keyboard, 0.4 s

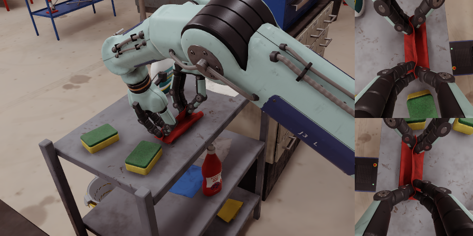R -15 540 846, -17 95 -25, -82 1 58, 0, tips 0 -10 177, 15 6 179, -15 6 178. L -87 543 746, 20 95 24, 81 -2 -59, 0, tips 0 11 177, 15 -5 179, -15 -5 179. Camera 1478, -5 56 83, 100 8 0

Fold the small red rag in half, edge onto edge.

R> f2 L> a1 f1
